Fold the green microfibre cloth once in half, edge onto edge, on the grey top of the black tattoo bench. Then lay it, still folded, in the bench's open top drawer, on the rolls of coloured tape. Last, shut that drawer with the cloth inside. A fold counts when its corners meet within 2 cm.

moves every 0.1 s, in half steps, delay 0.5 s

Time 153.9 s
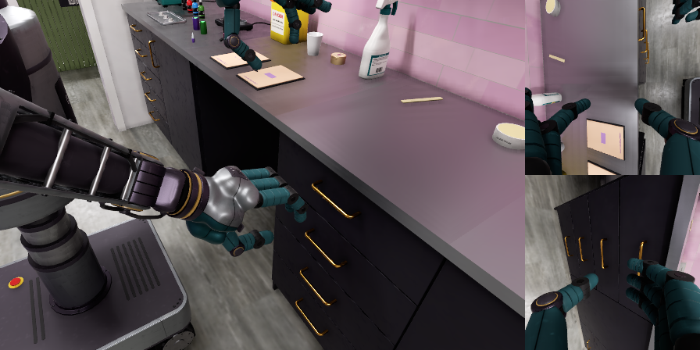C537 R512634387566564539555423533062t500453731i537544734m500544735r463544734e432494285 L512566479549587496422542454099t500565732i537336707m500438735r463336707e398405488

hold
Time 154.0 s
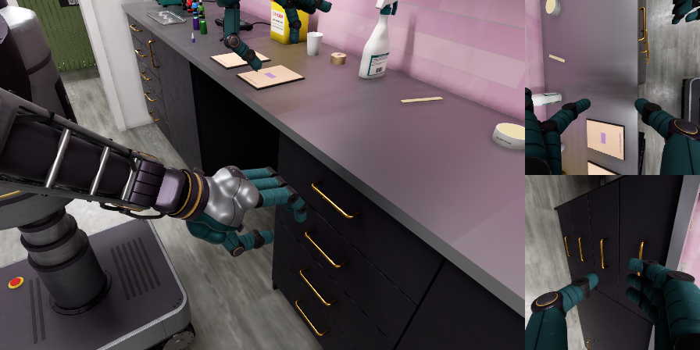C537 R512634387566564539555423533062t500453731i537544734m500544735r463544734e432494285 L512566479549587496422542454099t500565732i537336707m500438735r463336707e398405488

done
